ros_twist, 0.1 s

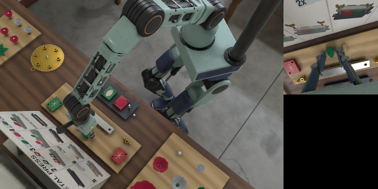R 560 222 793, 0 0 -100, 54 -84 0, 36. Base. Camera 517 616 1909, -18 -40 -90, -96 29 6

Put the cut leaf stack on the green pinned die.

twist: {linear: {x: 0.000, y: 0.000, z: 0.000}, angular: {x: 0.00, y: 0.00, z: 0.00}}
gripper: {position: 0.016}
cmd_vel: {linear: {x: 0.000, y: 0.000}, angular: {z: 0.00}}
